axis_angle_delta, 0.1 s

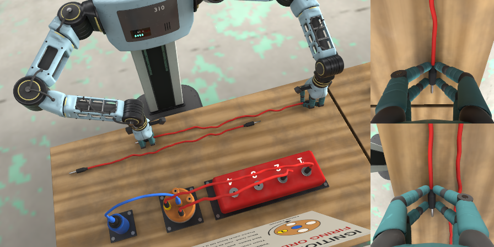R 385 -121 818, -1 5 -100, 100 -2 -1, 4, tips 19 -12 129, 19 9 128, -19 13 130, -19 -14 130. L 414 530 815, 1 -2 -100, -100 4 -1, 4, tips 19 12 129, 19 -9 128, -19 -13 130, -19 14 130. Base. Camera 907 -48 1878, -45 7 -89, 27 96 -6

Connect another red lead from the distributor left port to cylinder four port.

right position: 0.5 0.7 2.0; rotation: 0.96 -0.01 0.27 7.5; gripper: 0.0; thumb: 0.0 0.7 -0.2; index: 0.0 -1.1 -0.5; middle: 0.0 -1.6 -0.7; ring: 0.0 1.7 -0.7
left position: 0.7 -0.9 1.3; rotation: -0.88 -0.33 0.35 4.3; gripper: 0.0; thumb: 0.0 -0.6 -0.2; index: 0.0 0.9 -0.4; middle: 0.0 1.4 -0.6; ring: 0.0 -1.6 -0.6
base: 0.0 0.0 0.0
